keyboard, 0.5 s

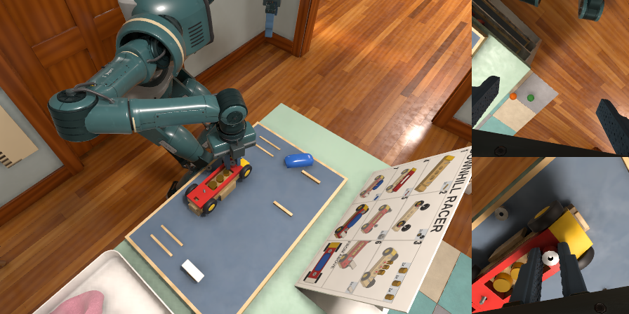R -11 666 467, 0 100 0, 92 -1 40, 19. L 104 486 851, 0 100 0, 20 0 98, 110. Base. Camera 758, 0 81 59, 100 0 0

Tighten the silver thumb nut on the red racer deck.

R> e16 x9
